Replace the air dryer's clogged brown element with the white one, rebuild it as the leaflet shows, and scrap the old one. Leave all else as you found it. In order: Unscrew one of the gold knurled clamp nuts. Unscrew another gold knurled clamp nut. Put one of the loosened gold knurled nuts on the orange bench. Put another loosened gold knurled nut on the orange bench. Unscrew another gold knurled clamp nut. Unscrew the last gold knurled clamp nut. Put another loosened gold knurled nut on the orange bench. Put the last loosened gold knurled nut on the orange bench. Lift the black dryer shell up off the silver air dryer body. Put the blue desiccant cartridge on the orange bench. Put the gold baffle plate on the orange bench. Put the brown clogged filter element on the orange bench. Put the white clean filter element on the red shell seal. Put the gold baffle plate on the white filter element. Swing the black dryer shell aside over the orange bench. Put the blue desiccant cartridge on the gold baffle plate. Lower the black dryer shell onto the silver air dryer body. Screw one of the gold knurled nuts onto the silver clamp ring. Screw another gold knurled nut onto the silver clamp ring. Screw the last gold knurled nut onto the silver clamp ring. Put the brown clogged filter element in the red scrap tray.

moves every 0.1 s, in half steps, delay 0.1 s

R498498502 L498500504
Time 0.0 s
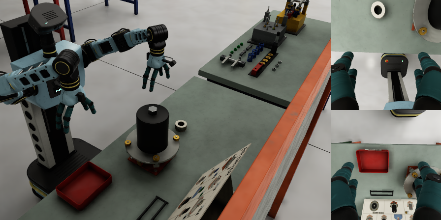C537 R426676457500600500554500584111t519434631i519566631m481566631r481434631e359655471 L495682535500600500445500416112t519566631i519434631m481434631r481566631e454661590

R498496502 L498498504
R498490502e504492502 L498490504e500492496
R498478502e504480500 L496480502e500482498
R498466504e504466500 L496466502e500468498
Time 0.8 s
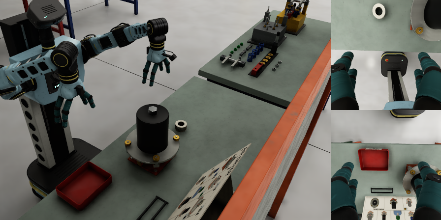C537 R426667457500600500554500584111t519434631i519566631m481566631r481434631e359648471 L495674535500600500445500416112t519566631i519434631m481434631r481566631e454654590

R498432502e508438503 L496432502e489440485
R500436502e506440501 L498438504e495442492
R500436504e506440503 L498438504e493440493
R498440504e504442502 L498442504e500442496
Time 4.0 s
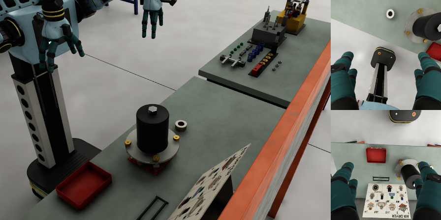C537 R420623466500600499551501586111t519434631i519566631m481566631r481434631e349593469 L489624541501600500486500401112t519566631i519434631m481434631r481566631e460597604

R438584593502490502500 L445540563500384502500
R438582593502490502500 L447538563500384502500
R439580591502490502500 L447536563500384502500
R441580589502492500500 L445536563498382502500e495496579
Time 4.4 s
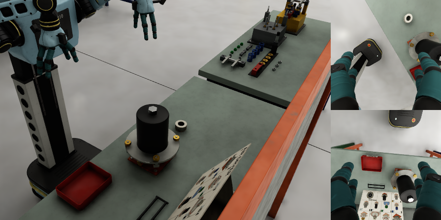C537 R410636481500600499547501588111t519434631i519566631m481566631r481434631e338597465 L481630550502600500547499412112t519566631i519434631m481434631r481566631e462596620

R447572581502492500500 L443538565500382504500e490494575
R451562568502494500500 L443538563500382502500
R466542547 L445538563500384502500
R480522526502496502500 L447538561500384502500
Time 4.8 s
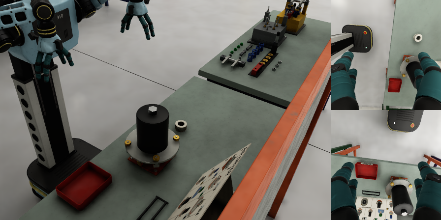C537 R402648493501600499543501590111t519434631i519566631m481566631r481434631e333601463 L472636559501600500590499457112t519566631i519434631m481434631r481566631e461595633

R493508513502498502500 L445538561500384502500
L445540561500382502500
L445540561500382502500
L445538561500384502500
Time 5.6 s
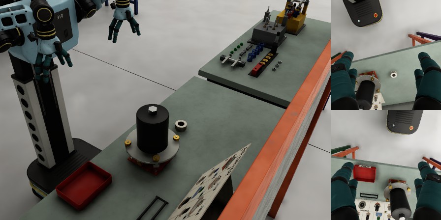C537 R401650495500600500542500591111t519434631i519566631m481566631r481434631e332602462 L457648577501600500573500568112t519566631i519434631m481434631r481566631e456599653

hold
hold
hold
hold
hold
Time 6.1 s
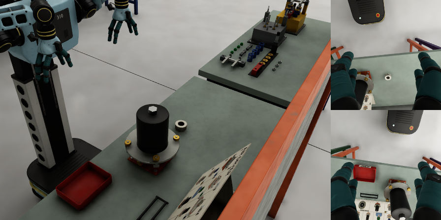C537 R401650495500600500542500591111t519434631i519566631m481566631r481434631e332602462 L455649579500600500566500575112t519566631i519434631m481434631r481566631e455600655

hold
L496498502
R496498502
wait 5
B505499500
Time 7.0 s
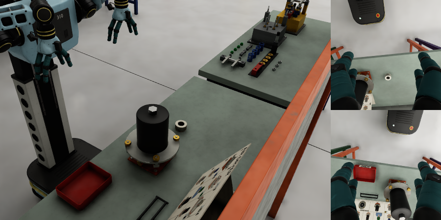C537 R401649495500600500542500591111t519434631i519566631m481566631r481434631e332602463 L455649579500600500566500575112t519566631i519434631m481434631r481566631e455600655

B514497499
B525495499
B534494499
B542492499
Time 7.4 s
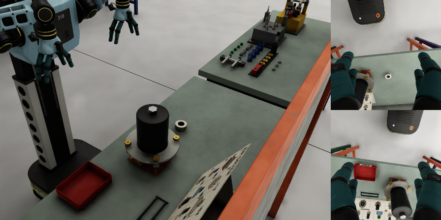C537 R403649492500600499543500590111t519434631i519566631m481566631r481434631e336602459 L458649576500600500566500575112t519566631i519434631m481434631r481566631e459600651

B549490498
B554489498
B557489497
B557489497
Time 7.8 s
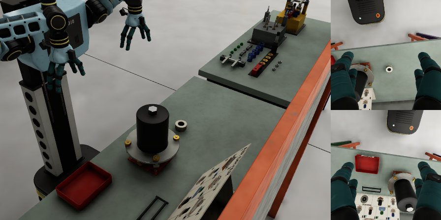C537 R418649477500600500543500590111t519434631i519566631m481566631r481434631e350602445 L473649561500600500567500574112t519566631i519434631m481434631r481566631e474600637

B555489498
B552490498
B547491498
B540493498
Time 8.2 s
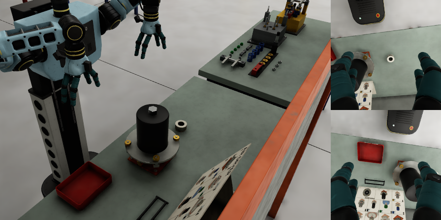C537 R435650460500600500544500590111t519434631i519566631m481566631r481434631e365602429 L490649543500600500567500574112t519566631i519434631m481434631r481566631e491600620

B532494499
B522496499
B511498500
hold
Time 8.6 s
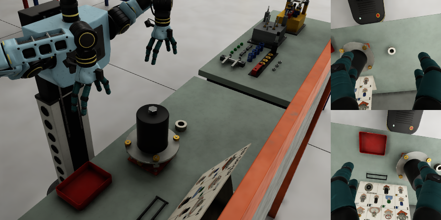C537 R445650450500600500544500590111t519434631i519566631m481566631r481434631e375602419 L501649532500600500568500574112t519566631i519434631m481434631r481566631e501600610

hold
hold
hold
R504502496
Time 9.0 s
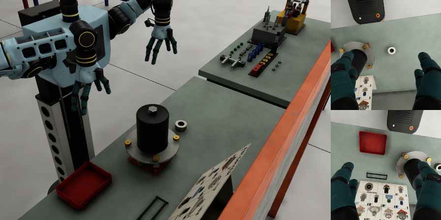C537 R444649450500600500544500590111t519434631i519566631m481566631r481434631e375602418 L500649533500600500568500574112t519566631i519434631m481434631r481566631e502600609

hold
hold
hold
R516520503500478500500t500507500i500493500m500493500r500507500 L487530489500510500500t500493500i500507500m500507500r500493500
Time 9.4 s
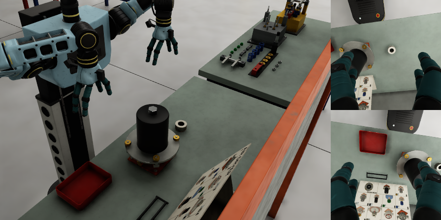C537 R445650449500600500544500590111t519434631i519566631m481566631r481434631e375602418 L501649532500600500568500574112t519566631i519434631m481434631r481566631e502600609

R540544499500456498500t500512500i500488500m500488500r500512500 L480562472498520498500t500488500i500512500m500512500r500488500
R564572497500432498500t500512500 L474596456498532498500t500488500i500512500m500512500r500488500
R580586495500418496500t500511500i500489500m500489500r500511500 L471614446498538498500t500489500i500511500m500511500r500489500
R586592497500408496500t500511500i500489500m500489500r500511500 L469624444496542498500t500489500i500511500m500511500r500489500e532506427
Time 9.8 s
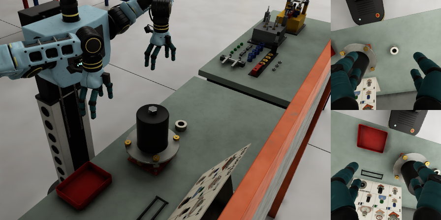C537 R449655449500600500527500596095t519445631i519556632m481556632r481444632e380603418 L499656529501600500573499568096t519555631i519444631m481444631r481556631e504600605

R588594497500404496500t500511500i500489500m500489500r500511500 L465628443496544498500t500489500i500511500m500511500r500489500
R588594499500402496500t500511500i500489500m500489500r500511500e588526501 L463628443494544499500t500489500i500511500m500511500r500489500
R588596499501402494500t500511500i500489500m500489500r500511500e589532505 L463628441494544499500t500489500i500511500m500511500r500489500
R588596497501402494500t500511500i500489500m500489500r500511500 L465630441494544499500t500489500i500511500m500511500r500489500
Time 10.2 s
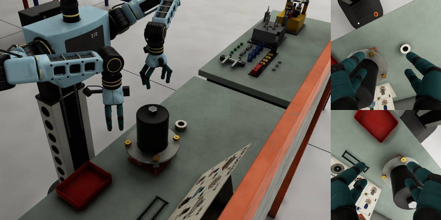C537 R463669449500600501477500597071t519457631i519545632m481545632r481455632e394606417 L494676520502600499587499550071t519543631i519455631m481455631r481545631e510601592

R586596495501402494500t500512500i500489500m500489500r500511500 L467628441494544500500t500488500i500511500m500511500r500489500
R586596495501402494500t500507500i500489500m500489500r500511500 L469618444494540500500t500493500i500512500m500512500r500488500
R588598495501404494500t500506500i500495500m500495500r500505500 L470602452494536500500t500495500i500505500m500505500r500495500
R588598497502404496500i500494499m500494499r500506499 L477570468t500496500i500506500m500506500r500494500
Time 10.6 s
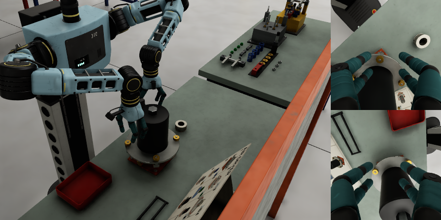C537 R478684448501600503431499572045t519470632i519532632m481532632r481468632e408613418 L490696510501600497596499529046t519530631i519468632m481468632r481532632e514607575

R588596499502404496500t500505498i500493498m500493498r500507498 Lt500495499i500506499m500506499r500494499
R578586500502412496500t500513496i500480494m500480494r500520494 Lt500486496i500521494m500521494r500479494
R566574503502426496500t500504499i500494499m500494499r500506499 Lt500500499i500502500m500502500r500498500
R544550502502450496500t500497501i500503501m500503501r500497501 Lt500503501
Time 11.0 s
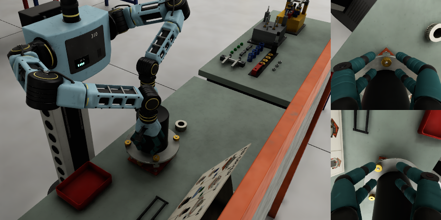C537 R491700447499600505404498529030t519477630i519523630m481523630r481477630e421623423 L487705506501600496598500519030t519523630i519477631m481477631r481523631e515612568

hold
R508510499500488496500 Li500495501m500495501r500505501
R500502500
hold
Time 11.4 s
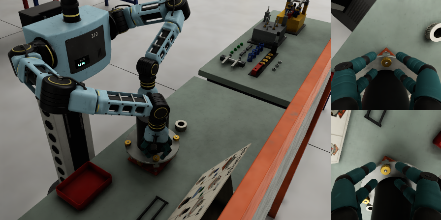C537 R497706447499600506400499508034t519475631i519525631m481525631r481475631e426628426 L487705506501600495598500519034t519526631i519475631m481475631r481525631e515612568

hold
R498522500t500503500i500497500m500497500r500503500 L502524500500502500500t500499500i500501500m500501500r500499500
R496546500t500510498i500485496m500485496r500515496 L504546500t500491498i500513497m500513497r500487497e502520480
R494558500t500503500i500497500m500497500r500503500 L504558502t500497500i500503500m500503500r500497500e504528478
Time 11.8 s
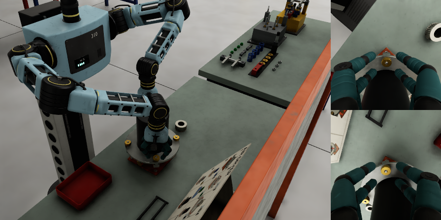C537 R497707447500600506400500507035t519475631i519526631m481526631r481474631e426628426 L487706506501600495598500518035t519526631i519474631m481474631r481526631e515612568

R498552500t500513496i500480493m500480493r500520493 L500552502500502498500t500488496i500518494m500518494r500482494e507536485
R510532499t500497501i500505502m500505502r500495502 L486532499t500502501i500497501m500497501r500503501e507538489
R522514494 L472516502e505530492
R518506472m500510503 L468506525m500491503r500509503
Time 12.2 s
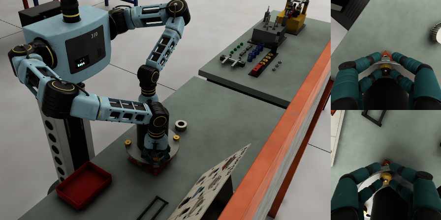C537 R497715447500600506400500507011t519485629i519512628m481513628r481488628e427632427 L487714505501600495598500517014t519517629i519486629m481486628r481515629e516617565

R504508452m500508503 L478508546r500506502e511520539
R474508452m500506502 L510508549e513526561
R448508472m500505503 L543506533m500499500
R451498516m500501501 L548500494i500499500r500499500
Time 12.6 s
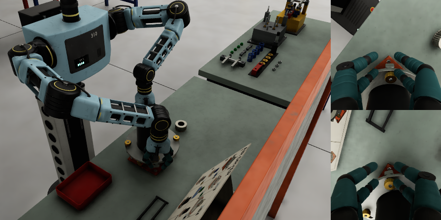C537 R498715442500600506400499507028t519478631i519522631m481523631r481478631e428634427 L484715511502600495599499517028t519522631i519478631m481477631r481524631e517620569

R468496551m500498500e494482497 L535498461r500498500
R490498567 L519498438500500500500
R504500570m500498499 L510498433
R529502554r500510498 L487500443m500507499
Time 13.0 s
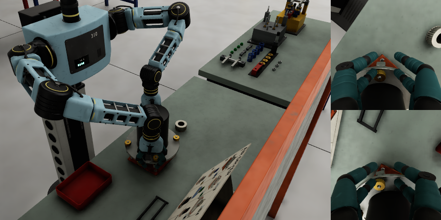C537 R493715445501600505400501508028t519478631i519522631m481524632r481469632e424631424 L490715507501600496599500517028t519522631i519478631m481471632r481523631e518622570

R550502526r500513498 L457502465m500510499
R545500490500500500500 L448500500m500507499
R525500464r500502500 L459500534m500502500
R503500442r500499500 L475498560
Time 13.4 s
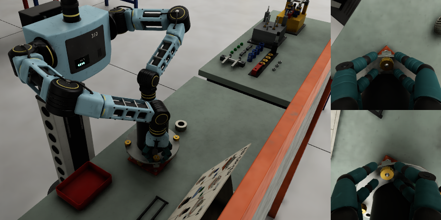C537 R499716451500600505400500507028t519478631i519522631m481523631r481478631e430632429 L487715500501600495599500517029t519522631i519477631m481478631r481523631e516623563

R490500431 L486498575m500499500e506488554
R467500445m500494499 L513498565r500493498
R446500474m500492499 L543498539r500493498
R451500518m500497500 L550498494r500497499
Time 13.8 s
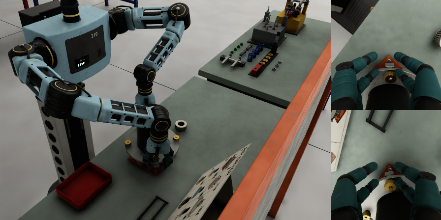C537 R499716442500600506400500507028t519478631i519522631m481525631r481478631e428633427 L484715510501600494598500517029t519522631i519477631m481478631r481525632e517622570

R470498553m500499500 L539500459r500499500
R490498569 L523500438
R504498572r500502500 L511500435
R527500554r500511499 L486500447m500509499
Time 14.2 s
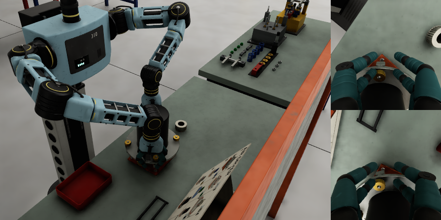C537 R493716446501600505400501508028t519478631i519522631m481522631r481468632e424631424 L491715507501600495599500517029t519522631i519477631m481470632r481522631e517622570

R550500522r500514498 L455500470m500512498
R547498486r500507499 L446500502e494496472
R527496460r500501500 L457498534m500502499
R505496437 L473498558
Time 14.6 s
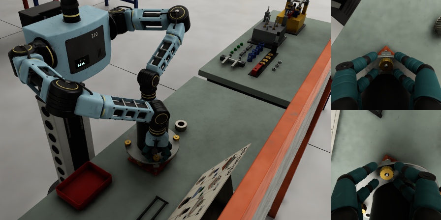C537 R499716452500600505400500508028t519478631i519522631m481522631r481479631e430633429 L487715501501600495599500517029t519522631i519477631m481478631r481522631e516623563

R490496427 L484500574m500499500
R467496439m500493499 L511502563
R447498470m500492498r500499500 L543500539r500493499
R451498514m500497499 L552498496r500498500
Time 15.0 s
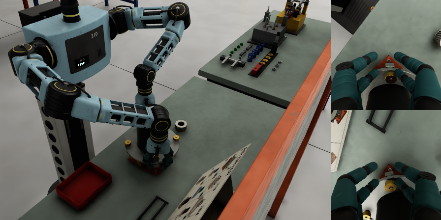C537 R499716442500600505400500507028t519478631i519522631m481525632r481478631e427633427 L484715510501600494598500517029t519522631i519477631m481478631r481524631e517621569

R470500551 L541498460
R490500569m500501500 L523500440
R504502570e528494520 L510500433e493504442
R527502556r500509498 L485500441m500508499
